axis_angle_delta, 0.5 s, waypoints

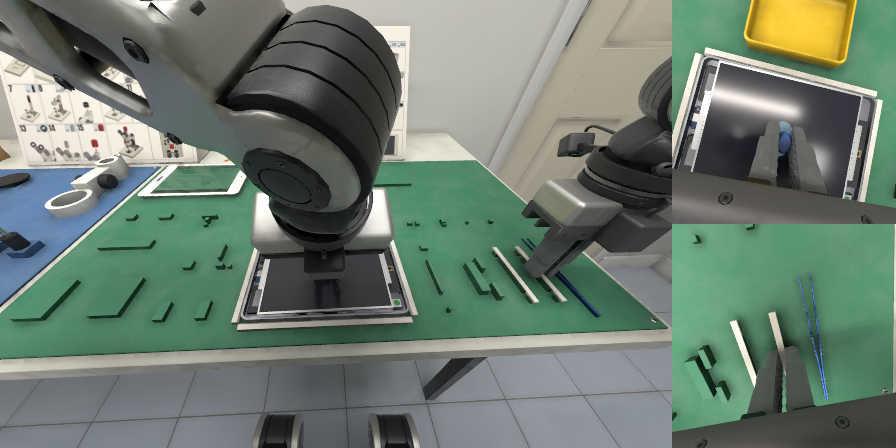R 312 -276 20, 0 0 -100, 4 -100 0, 6. L 315 14 40, 43 3 -90, 6 -100 0, 11. Base. Head 0 41. Camera 124 0 260, 75 0 -66, 0 -100 0

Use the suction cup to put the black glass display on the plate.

right gripper: 0.7
left position: 0.0 0.1 -0.6; rotation: -1.00 -0.02 -0.02 1.7; gripper: 0.0
base: 0.0 0.0 0.0
